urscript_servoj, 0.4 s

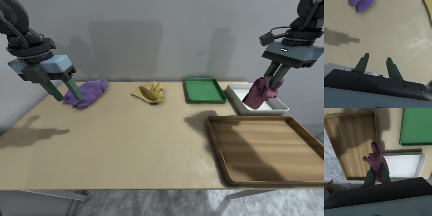R joints 145 48 -94 77 -78 109 -71, 570 -361 196, -8 -2 -100, 98 20 -8, 14. L joints 144 57 -90 104 -75 104 -126, 495 315 181, 0 0 -100, 10 -99 0, 50. Torso joints 285. Base. Head 2 46. Camera 231 2 407, 70 2 -72, 3 -100 0
servoj([2.5324, 0.8347, -1.6392, 1.3373, -1.3536, 1.8964, -1.2431]) # right
rq_move(222) # right
servoj([2.5186, 1.0030, -1.5630, 1.8138, -1.3160, 1.8127, -2.1960]) # left
rq_move(139) # left
set_torso([0.285])
set_base([0.000, 0.000, 0.0000])
set_head([0.0296, 0.7968])

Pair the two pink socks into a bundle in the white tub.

servoj([2.5304, 0.8352, -1.6400, 1.3316, -1.3546, 1.8950, -1.2459]) # right
rq_move(231) # right
servoj([2.5184, 0.9972, -1.5636, 1.8109, -1.3160, 1.8131, -2.1935]) # left
set_base([0.008, -0.015, -0.0022])
